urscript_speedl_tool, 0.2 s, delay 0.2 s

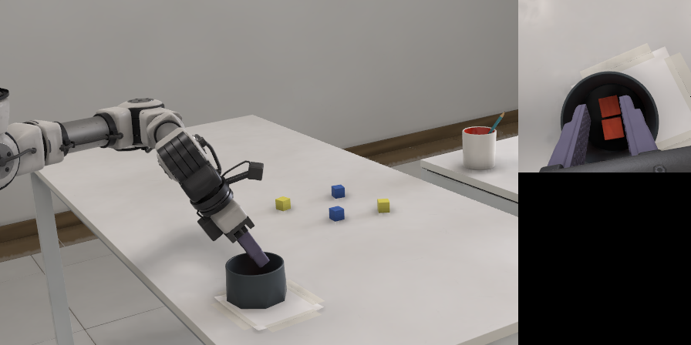R -43 561 1296, 47 87 17, 35 0 -94, 32. Camera 638, -2 30 95, 100 7 0

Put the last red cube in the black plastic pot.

speedl(in_tool([-0.008, -0.001, -0.129, 0.00, 0.05, 0.01]), a=5)
rq_move(49)
